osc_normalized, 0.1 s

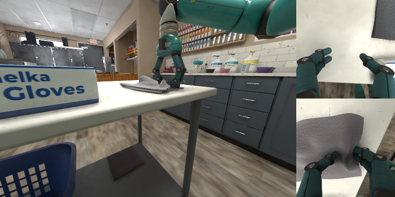R 423 -313 874, -3 0 -100, -97 -23 2, 36, tips 0 -27 146, 12 26 147, -12 26 147. L 498 290 972, 30 0 -96, 1 -100 0, 70, tips 0 44 146, 12 -42 147, -12 -43 147. Head -34 14. Camera 166 -53 906, 80 -55 -25, -56 -83 0

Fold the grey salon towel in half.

[0.007, 0.002, 0.000, 0.000, 0.000, 0.000, 0.59, 0.000, 0.009, 0.000, 0.000, -0.007, 0.000, 0.000, -0.007, 0.000, 0.000, 0.000, 0.000, 0.000, 0.000, 0.000, -0.10, 0.000, 0.000, 0.000, 0.000, 0.000, 0.000, 0.000, 0.000, 0.000, 0.000, 0.000]
